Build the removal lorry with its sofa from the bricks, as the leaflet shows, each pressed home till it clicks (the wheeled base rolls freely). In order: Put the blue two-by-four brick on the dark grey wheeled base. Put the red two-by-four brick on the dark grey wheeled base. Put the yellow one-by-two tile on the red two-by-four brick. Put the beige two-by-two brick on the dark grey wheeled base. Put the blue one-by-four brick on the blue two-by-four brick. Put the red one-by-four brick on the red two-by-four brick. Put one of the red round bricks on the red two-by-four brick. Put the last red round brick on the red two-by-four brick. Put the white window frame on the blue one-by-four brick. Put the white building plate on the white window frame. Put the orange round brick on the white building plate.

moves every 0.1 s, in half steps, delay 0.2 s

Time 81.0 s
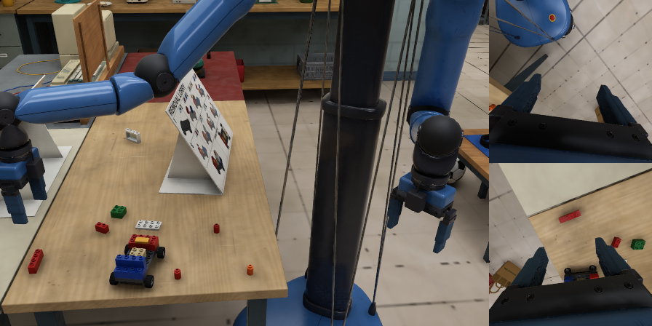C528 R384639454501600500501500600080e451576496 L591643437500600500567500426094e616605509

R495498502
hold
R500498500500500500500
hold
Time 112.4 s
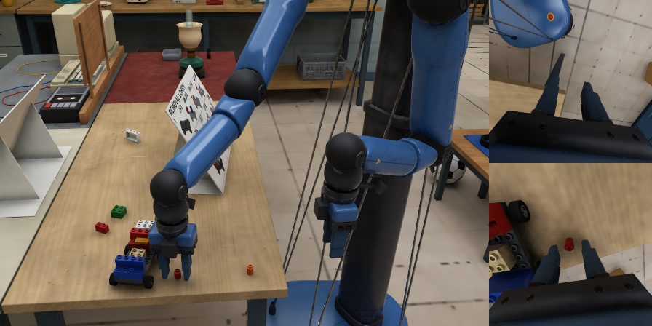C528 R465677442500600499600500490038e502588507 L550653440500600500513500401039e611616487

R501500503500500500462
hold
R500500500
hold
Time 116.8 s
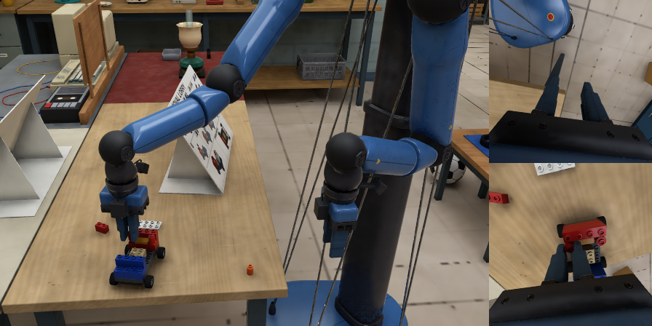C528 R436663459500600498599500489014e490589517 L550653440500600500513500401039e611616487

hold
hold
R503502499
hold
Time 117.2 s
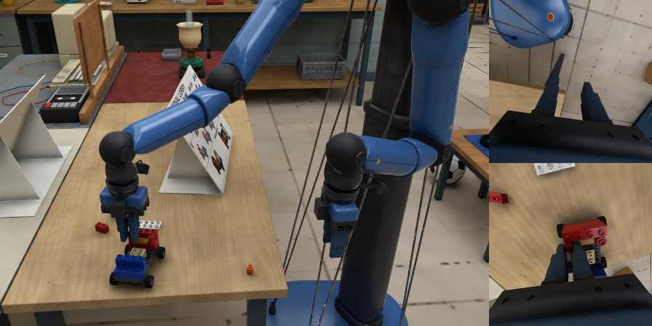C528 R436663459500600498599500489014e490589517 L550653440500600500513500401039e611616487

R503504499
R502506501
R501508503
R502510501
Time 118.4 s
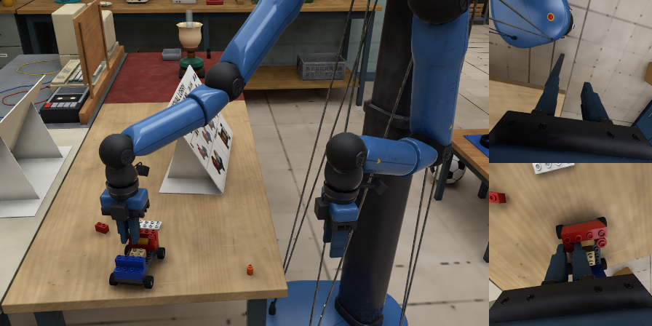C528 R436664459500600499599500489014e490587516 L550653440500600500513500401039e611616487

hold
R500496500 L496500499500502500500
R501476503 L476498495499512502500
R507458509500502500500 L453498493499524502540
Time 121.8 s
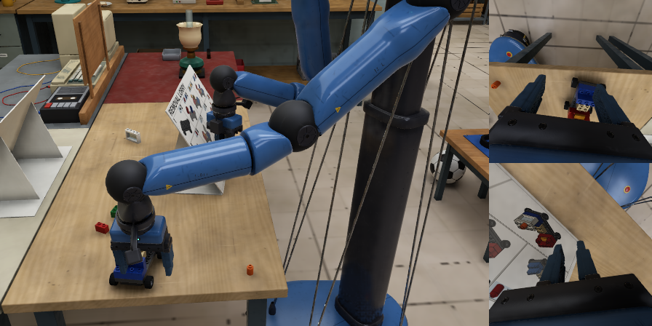C528 R488654544500600499581499441023e559615575 L454654423501599516400500505081e526584445

R500500500
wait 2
B498498491
B495495476
B491491461
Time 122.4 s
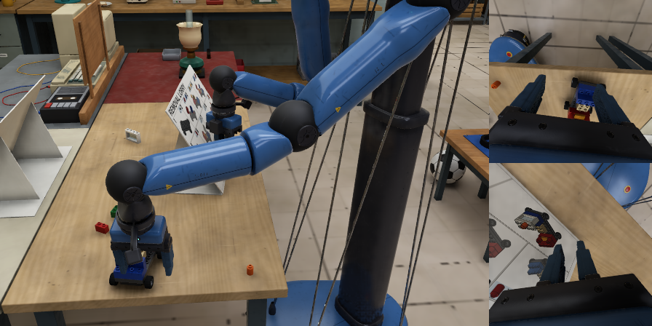C528 R488654544500600499581499441023e559616574 L454654424501599516400500505081e526584445

B489488449
B487486439
B486486434
B486486435
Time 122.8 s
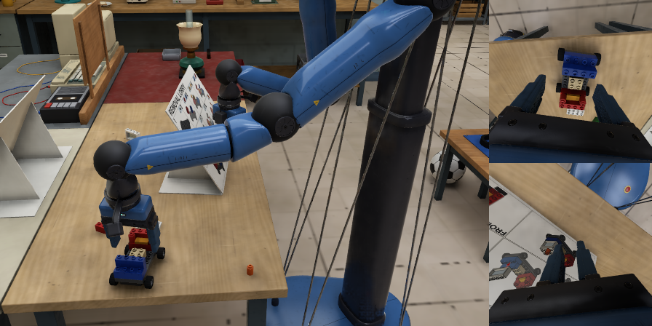C528 R492654562500600499572499431023e565616581 L442654447503599516402500518081e518584456

B487487439
B489489448
B492492462
B495495477
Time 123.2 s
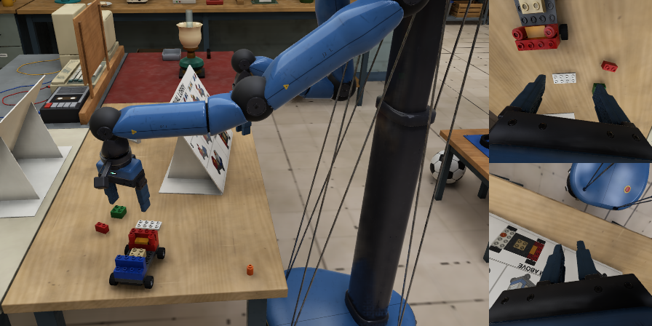C528 R502654588500600498557499418023e578616592 L431654485506599514407500537081e507584479

B499497490
B504492491
B510481483
B515469473
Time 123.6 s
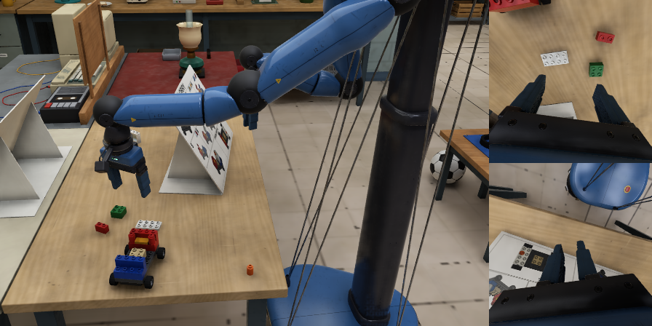C528 R507654595500600498552499415023e584616596 L430654497507599514410500543081e504584488

B519459464
B522451456
B524446451
B524444449
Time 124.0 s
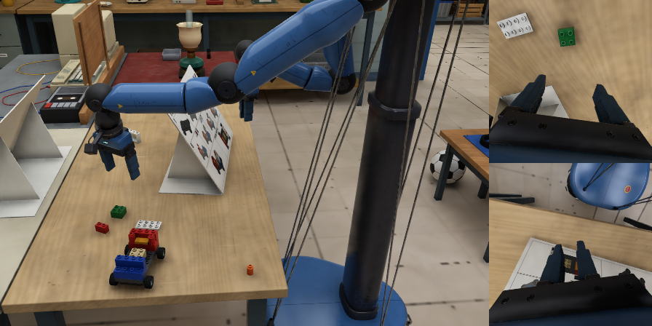C528 R502654616500600499544499410023e580616607 L416654525508599514414500551081e493584507

B524444449
B523447451
B521452456
B518459462
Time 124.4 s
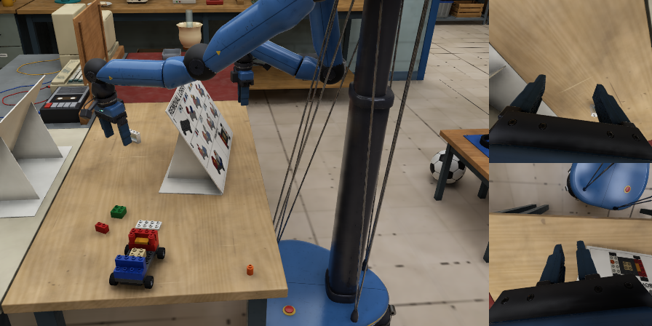C528 R501654648500600498531499405023e576616631 L403655571510599512422500563081e474584546

B515468470
B510479480
B504491491
hold
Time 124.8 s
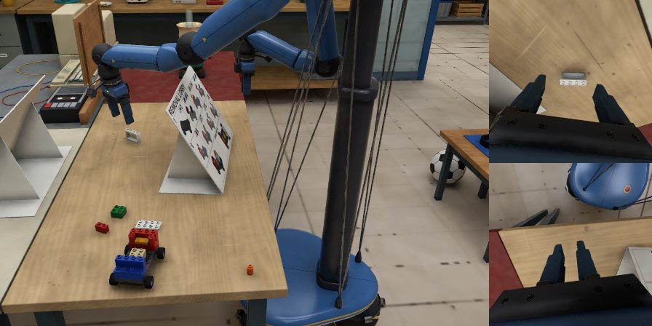C528 R503654678499600498519498402023e576616649 L396654613512599510431501572081e464583576

hold
hold
hold
hold
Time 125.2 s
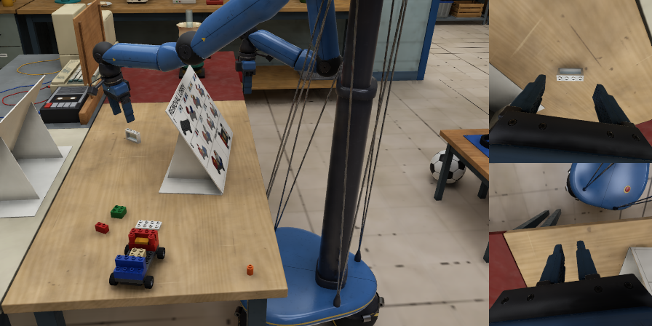C528 R504654678499600499518499402023e576616651 L397654614511599511431500572081e463584580

hold
hold
hold
L506510500496492505500
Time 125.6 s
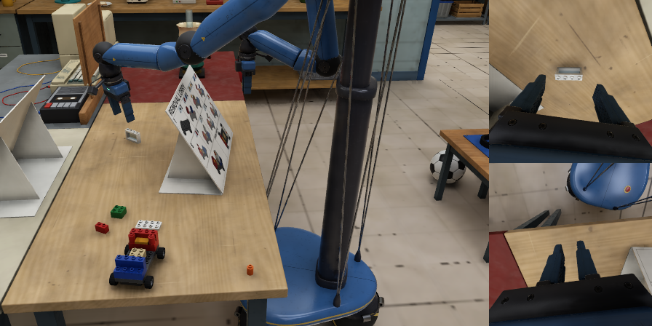C528 R504654679499600498518499402023e576616652 L396654615512599511431500573081e463584580

L512522509490484509500
L515526516490482509500
L515524516489480511500
L515522512488482508500
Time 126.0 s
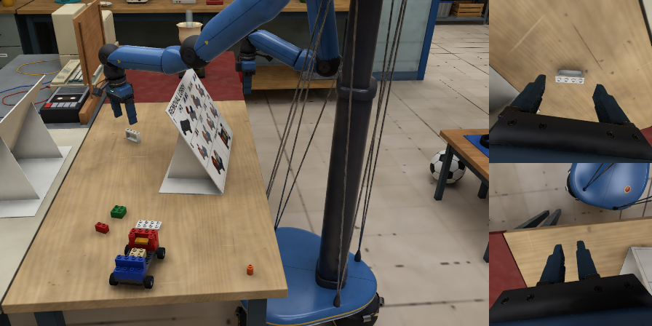C528 R504654678499600499518499402023e576616651 L398657616507600507426500567081e466587581

L510518508492488505500
L505508504497494503500
hold
L500500500
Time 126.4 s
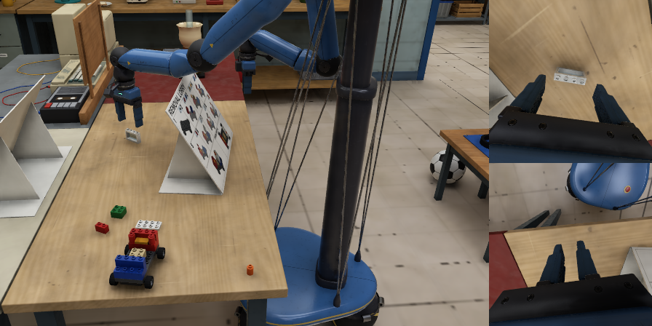C528 R504654679499600499518499402023e576616652 L400662618501600501419500558081e471590583

hold
L500502500
L499516502
L500532504500502500500
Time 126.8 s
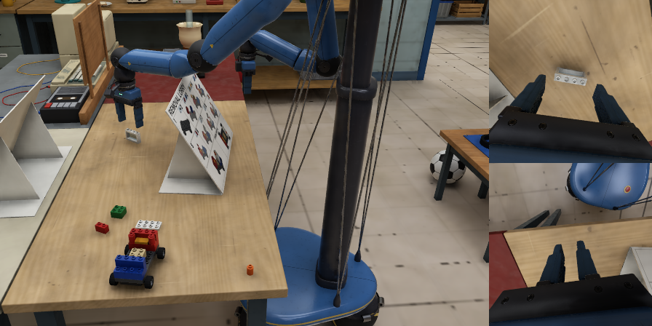C528 R504654678499600499518499402023e576616652 L401662618501600501418500558081e471590584

L500540504
L501540503
L501530503
L502522501
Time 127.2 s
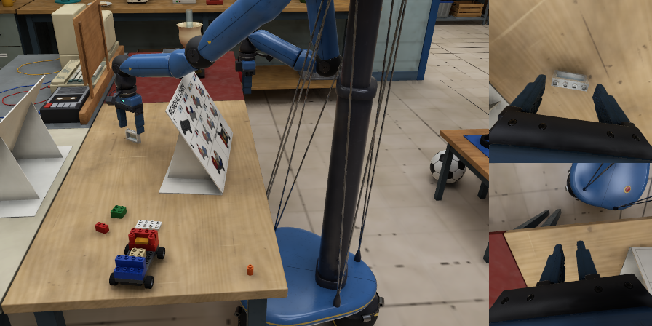C528 R504654678499600499518499402023e576616652 L401669619501600500419500558081e469588585

L500510500
hold
hold
L500500500500500500460
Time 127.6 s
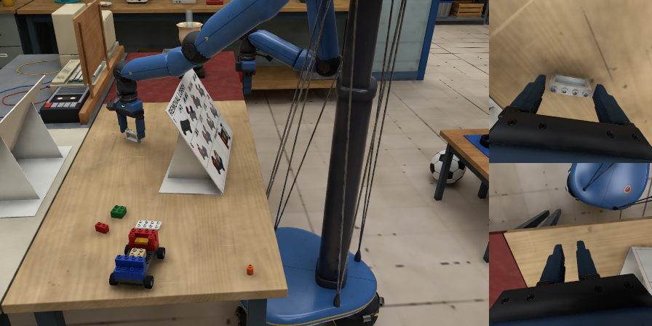C528 R504654678499600499518499402023e576616652 L401673619501600501419500558081e467585586

L500500500500500500460
L500500500500500500460
hold
L500498500500500500460
L500498500500500500460
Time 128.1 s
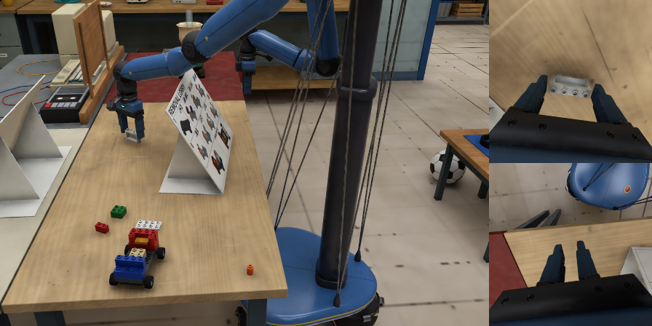C528 R504654678499600499518499402023e576616652 L401674619501600501419500558068e467584586

L501500498500500500490
L500500500500500500490
L500500500500500500490
hold
hold
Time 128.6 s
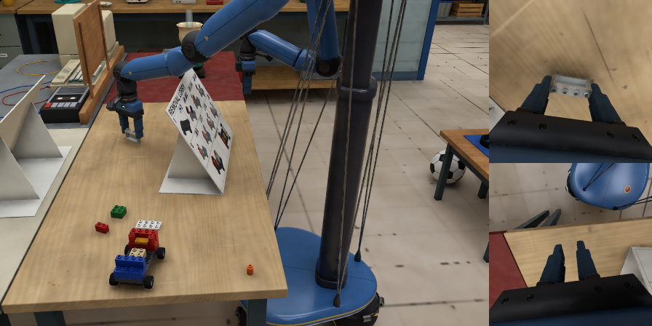C528 R504654678499600499518499402023e576616652 L401674619501600501419500558063e467584586

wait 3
L500478500
L497456497
L487446478
L476446455
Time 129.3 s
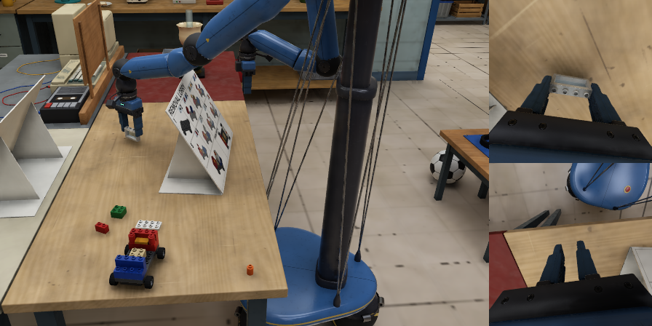C528 R504654678499600499518499402023e576616652 L400670619500600501419500558063e468586586

L469454435501502498500
L466464425
L467466423503502499500
L468466426
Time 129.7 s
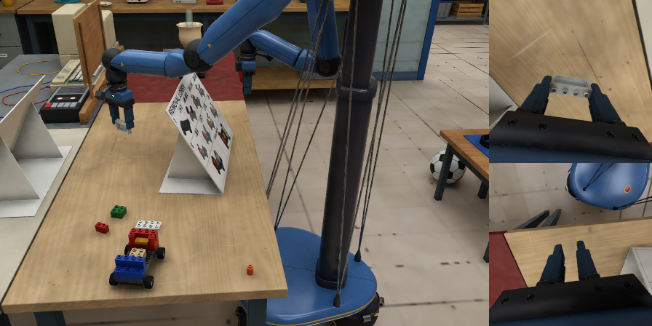C528 R504654678499600499518499402023e576616652 L395659608501600501419500559063e469589580

L473472436
L477478449
L483484460501502498500
L488486470
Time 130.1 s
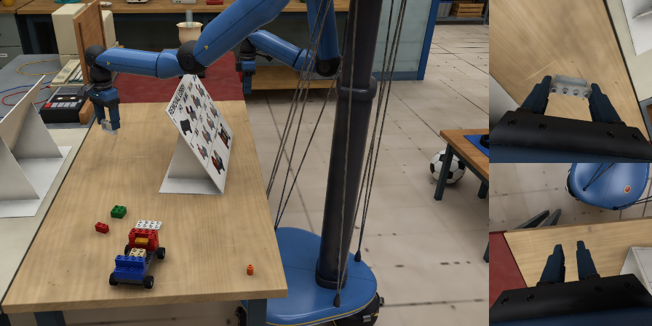C528 R504654678499600499518499402023e576616652 L388653593501600502420500560063e465588572

L493492485
hold
L500500500
hold
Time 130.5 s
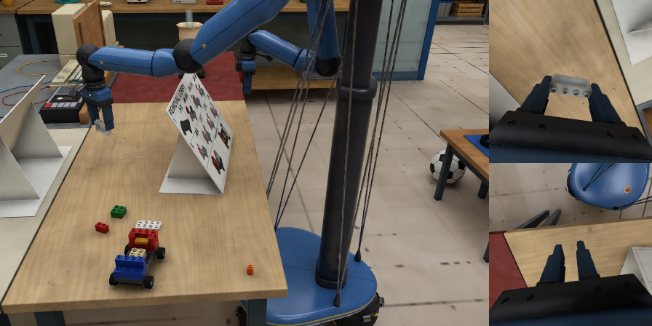C528 R504654678499600499518499402023e576616652 L386651588502600503420500560063e463586569

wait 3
L499498502
hold
hold
L502500501
hold
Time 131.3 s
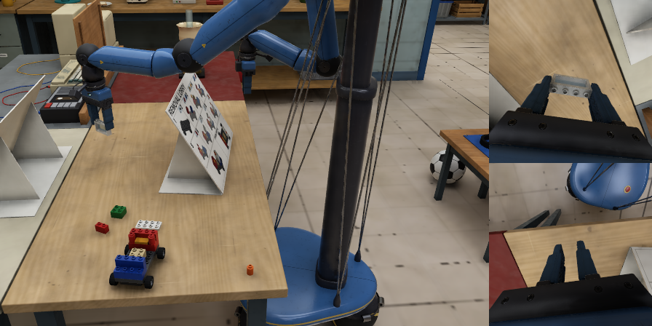C528 R504654678499600499518499402023e576616652 L386651588502600503420500560063e462586569

B499502503
B496510512
B491521524
B486530535
B483535542
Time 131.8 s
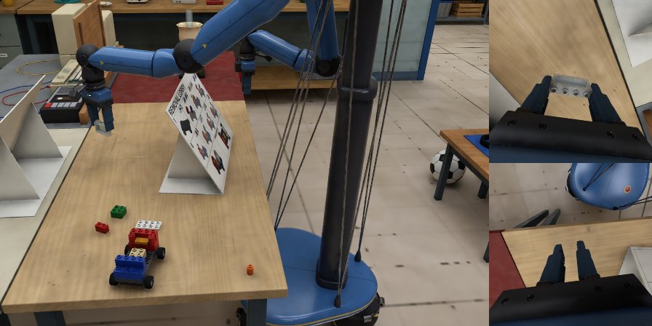C528 R503654677499600498519498402023e576616650 L386651584502600502419501559063e464586566

B482538546
B482537544
B484532539
B489523530
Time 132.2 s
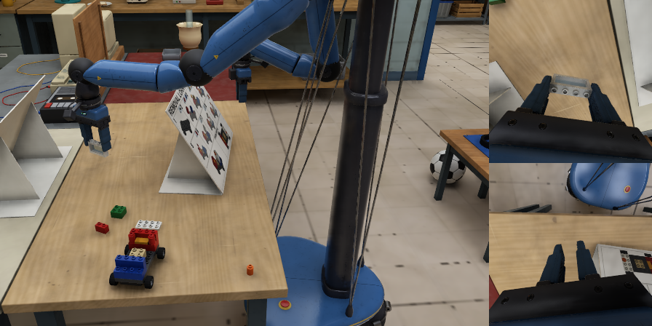C528 R498654651500600499531499405023e574616635 L394651545502600503413500549063e473586538

B494513518
B497506508
B498510511
B497521522
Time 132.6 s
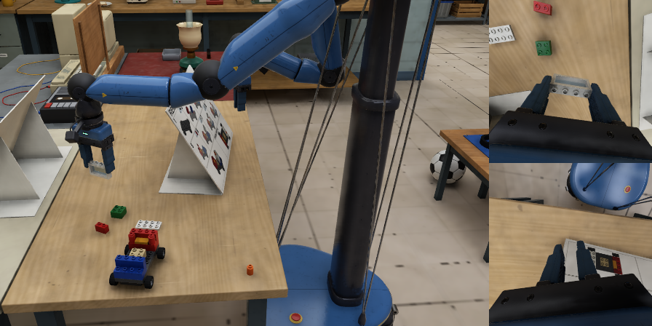C528 R497653633499600499540499408023e574616625 L403651518501600504408499540063e482586518

B494532534
B491539543
B490543547
L505498493 B491541545
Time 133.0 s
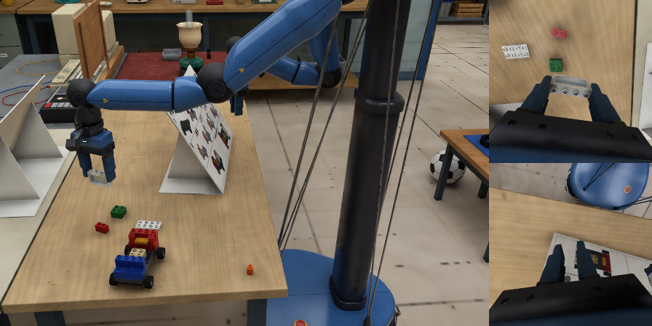C528 R494655623500600497546498411023e572616616 L408651502502600502406501534063e487586505

B492535539
B494525529
B497514517
hold
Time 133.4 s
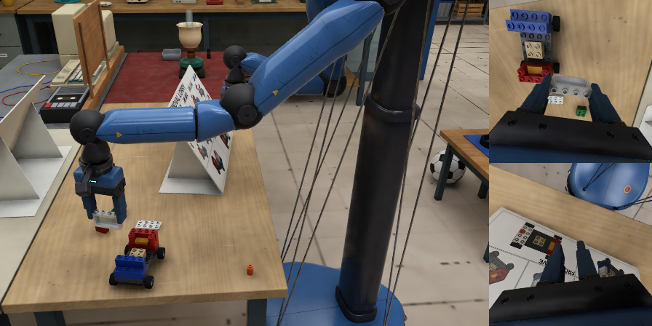C528 R494653591500600499558500418023e571616598 L425651459501600504402500521063e502586476

hold
hold
hold
hold
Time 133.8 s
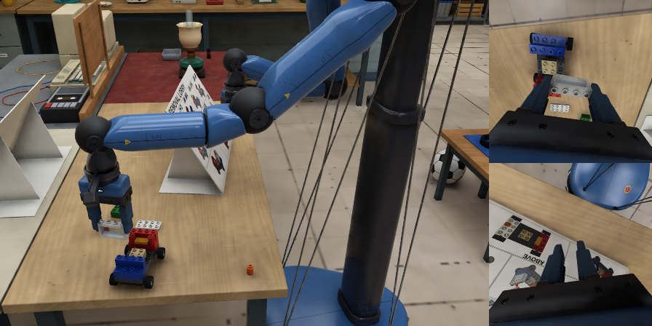C528 R494654586500600499560499420023e571616595 L429651453501600503402500518063e506586471

hold
hold
hold
hold
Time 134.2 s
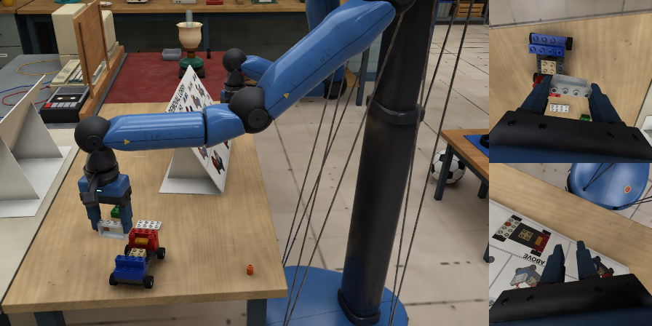C528 R494654586500600499560499420023e571616595 L429651452501600503402500518063e506586470

R498496478499496502515 L509498486500498500500
R496492449496494505500 L523498468498496499500
R492486424495490507500 L532500454497494501500
R489482408493488506500 L537502448497494501500
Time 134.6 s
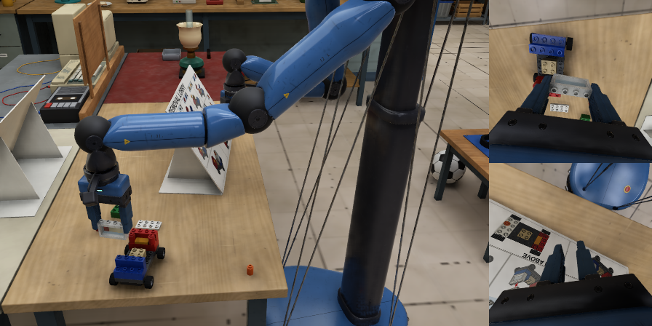C528 R494654585499600498561499421023e571616596 L430650452501600503402500518063e507587470

R488480400493486508500 L535502451498494499500
R487478397491486507500 L529502462498494499500
R483480397491486507500 L519508473
R481482397491486507500 L511510483498498499500
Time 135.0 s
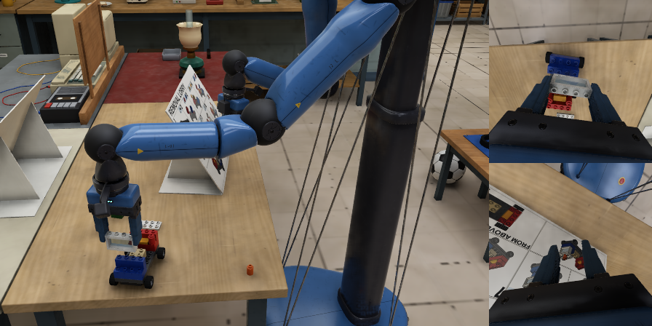C528 R492650565494600494568500426038e564617600 L437651441500600502401500513063e513592467

R481482397489484507500 L505508491
R479482396489484507500 L501504498
R477482395491484507500 L500502500
R476482399491482507500
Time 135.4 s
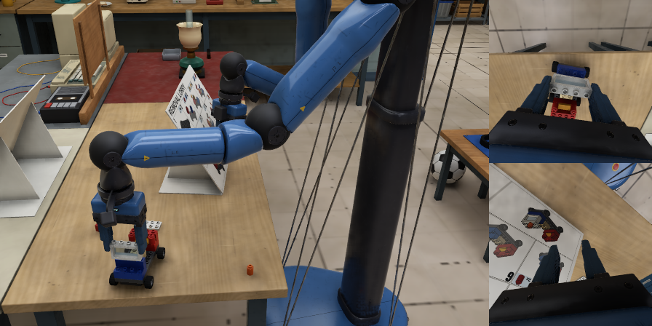C528 R488646543490599487575499434038e552618596 L440652437500600501401500511063e515593465

R464488401489482507500 L500500500
R454494401487482506500
R448500406487480506500
R444506411489478507500
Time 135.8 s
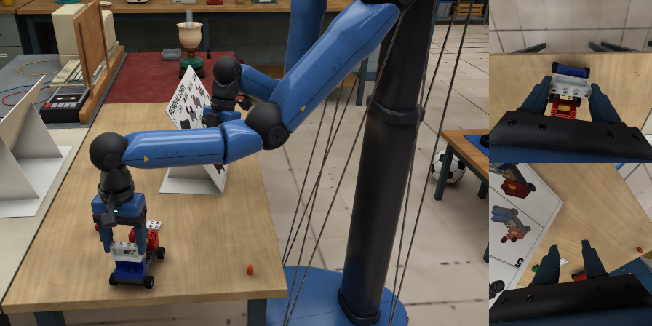C528 R483643523487597480582500443038e540618585 L440653437500600501401500511063e515593465

R440508416489480507500
R440508416489480507500
R437510417487478506500
R436510419488478504500
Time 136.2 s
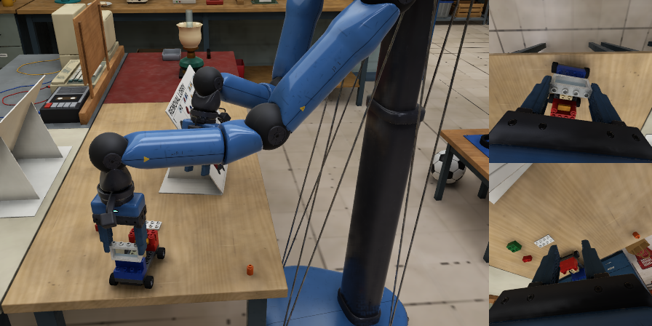C528 R470644500487594469591499458038e529615573 L440653437500600501401500511063e514593465

R436510419488480504500
R437512417488480504500
R438514419490480505500
R443516423490482503500
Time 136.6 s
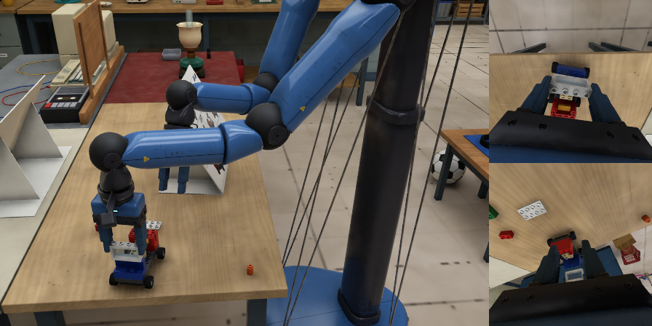C528 R457646481490591460596499474038e517607561 L440653437500600501401500511063e515593465

R456522434490486503500
R468530448493490502500
R483532466
R494528483
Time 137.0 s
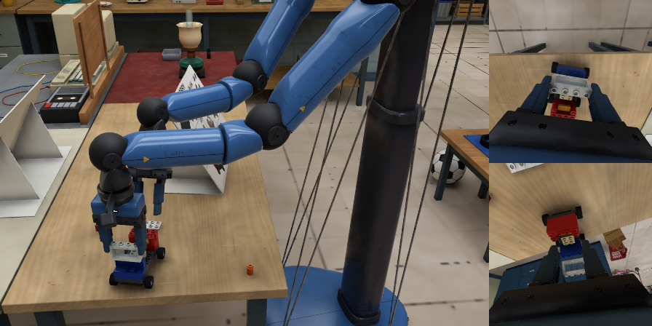C528 R445651464494588452599499487038e504594549 L440653437500600501401500511063e515593465

R498524493499500502500
R499518497
hold
hold
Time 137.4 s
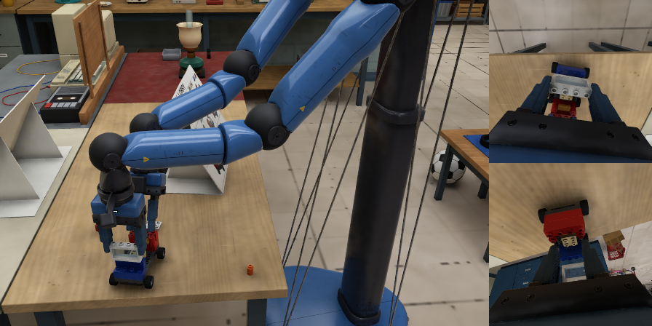C528 R443657458495587451599500489038e500587543 L440653437500600501401500511063e515593465

hold
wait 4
L503498499
hold
hold
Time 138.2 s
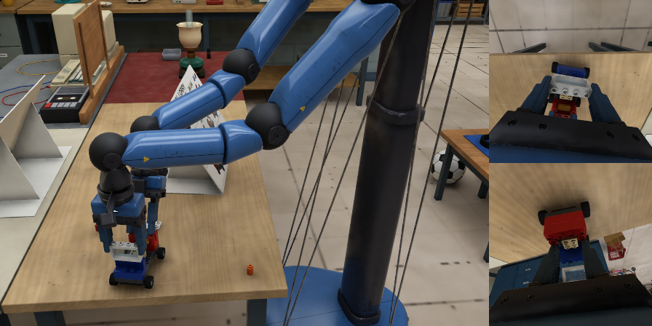C528 R443658458495587451599500489038e499586542 L440653437500600501401500511063e514593465

L500500500
R500500500
R500504500
R500506500
R500504500
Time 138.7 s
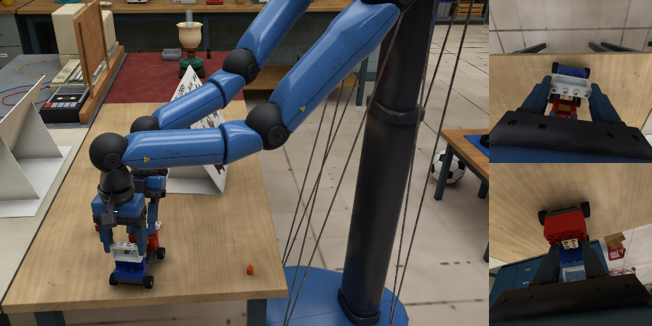C528 R443659458495587451599500489038e499586542 L440653436500600501401500511063e515593465

hold
hold
L498506499
L497512497
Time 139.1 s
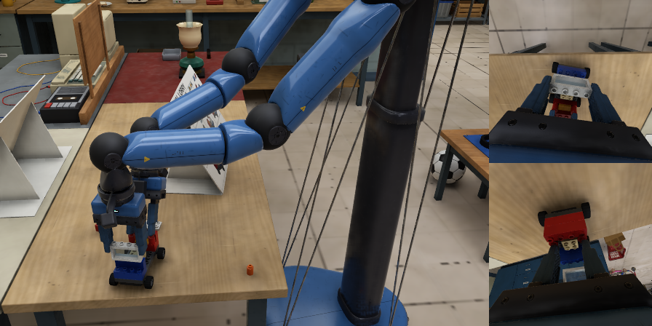C528 R443659458495587451599500489038e499585542 L440653436500600501401500511063e515593465

L499514497
L501516498
L502518501
L500518500
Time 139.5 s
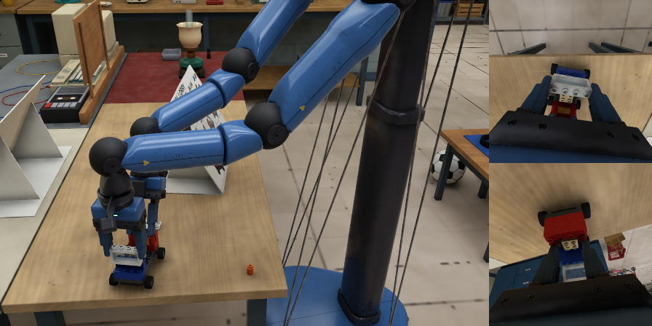C528 R443659458495587451599500489038e499585542 L440655436500600501401500511063e514593465

L499514502
L500508504
L500506504
L499504502
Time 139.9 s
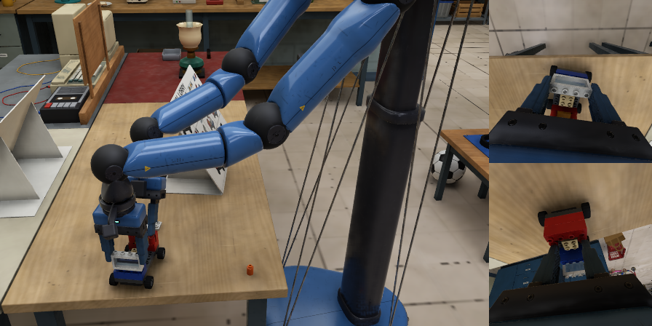C528 R443659458495587451599500489038e499585542 L440659436500600501401500511063e514593465

L498502499
hold
L496500499
hold
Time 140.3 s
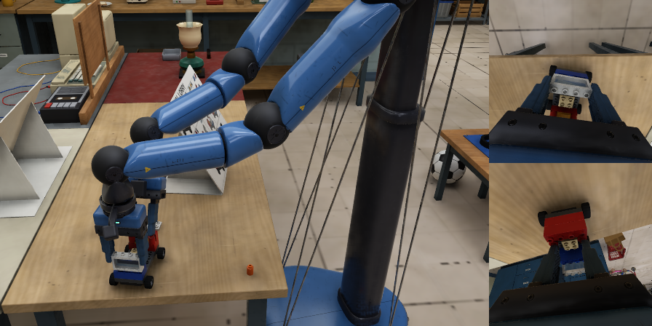C528 R443659458495587451599500489038e499585542 L440660437500600501401500511063e514593465

L497500501
hold
L500504500
L503508499
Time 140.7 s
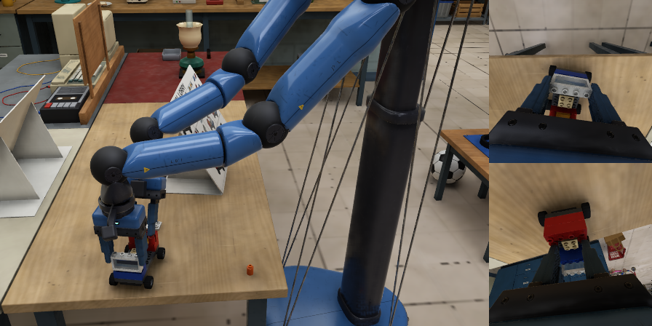C528 R443659458495587451599500489038e499585542 L440660436501600501401500511063e513592465

L503512499
L503516499
L502516501
hold
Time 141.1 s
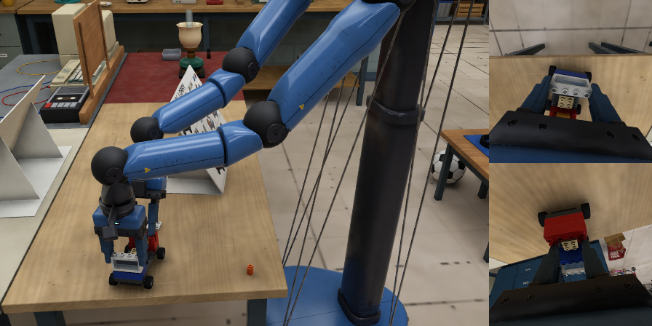C528 R443659458495587451599500489038e499585542 L440660437500600501401500511063e514592465

hold
L503508499
L503506499500500500514
L503506499500500500508
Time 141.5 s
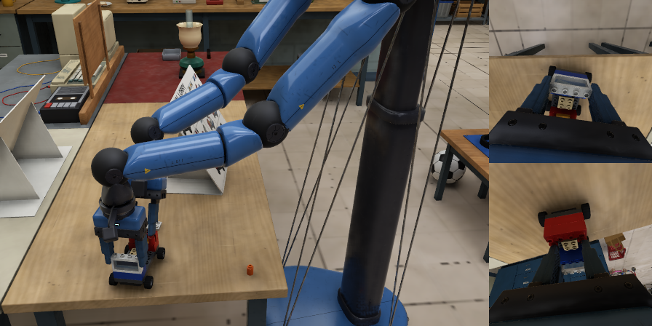C528 R443659458495587451599500489038e499585542 L440661436500600500401500511063e513592465

hold
hold
hold
hold
